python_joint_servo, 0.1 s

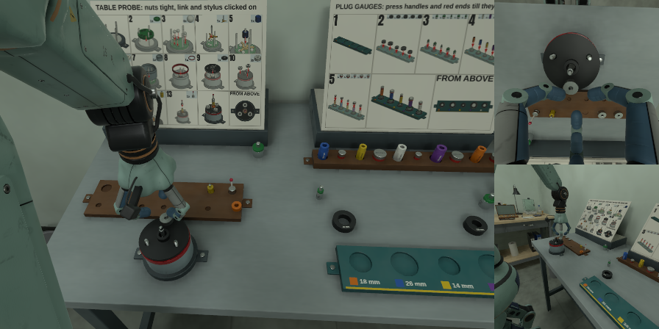R joints -10 11 122 -2 40 -50, 373 66 980, 0 0 -100, 48 88 0, 37, tips 0 -26 132, 23 13 133, -23 13 132. Torso joints 280. Base. Camera 27 -127 1467, 69 6 -72, 6 -100 -2
arm.servo_j([-0.173, 0.184, 2.124, -0.034, 0.703, -0.877])
arm.gripper.move(0.037)
arm.move_thumb(0.000, -0.026, 0.132)
arm.move_index(0.023, 0.013, 0.133)
arm.move_middle(-0.023, 0.013, 0.132)
torso.move(0.280)
base.move(0.000, 0.000, 0.000)

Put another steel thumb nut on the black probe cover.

arm.servo_j([-0.217, 0.282, 1.991, -0.041, 0.738, -0.905])
arm.move_index(0.022, 0.013, 0.133)
